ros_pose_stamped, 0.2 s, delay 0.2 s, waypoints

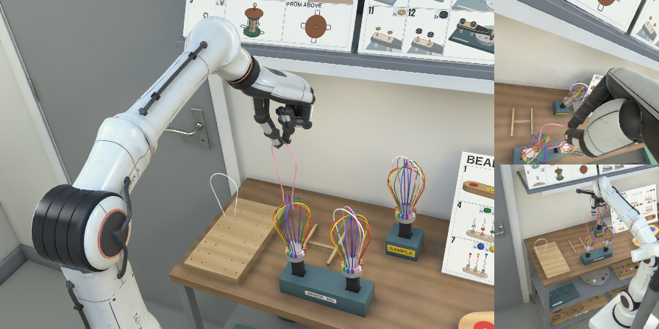R 543 -182 425, 1 3 -100, 61 -79 -2, 0, tips 22 55 176, 24 75 179, 9 62 97, -14 58 87, -30 57 79. Base. Camera -477 -362 1098, 79 21 -57, 15 -98 -14
pose: {position: {x: 0.5430, y: -0.1821, z: 0.4254}, orientation: {x: -0.947, y: -0.322, z: -0.009, w: 0.013}}
gripper: {position: 0.0000}
thumb: {thumb_x: 0.0216, thumb_y: 0.0553, thumb_z: 0.1763}
index: {index_x: 0.0237, index_y: 0.0751, index_z: 0.1786}
middle: {middle_x: 0.0089, middle_y: 0.0623, middle_z: 0.0974}
ring: {ring_x: -0.0138, ring_y: 0.0584, ring_z: 0.0866}
little: {little_x: -0.0304, little_y: 0.0571, little_z: 0.0788}
base: {forward: 0.0000, left: 0.0000, turn_left: 0.000}

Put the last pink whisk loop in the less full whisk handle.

pose: {position: {x: 0.5430, y: -0.1821, z: 0.4054}, orientation: {x: -0.947, y: -0.322, z: -0.010, w: 0.012}}
gripper: {position: 0.0001}
thumb: {thumb_x: 0.0223, thumb_y: 0.0595, thumb_z: 0.1751}
index: {index_x: 0.0242, index_y: 0.0718, index_z: 0.1773}
middle: {middle_x: 0.0088, middle_y: 0.0622, middle_z: 0.0983}
ring: {ring_x: -0.0138, ring_y: 0.0585, ring_z: 0.0861}
little: {little_x: -0.0300, little_y: 0.0571, little_z: 0.0789}
base: {forward: 0.0003, left: 0.0002, turn_left: 0.000}
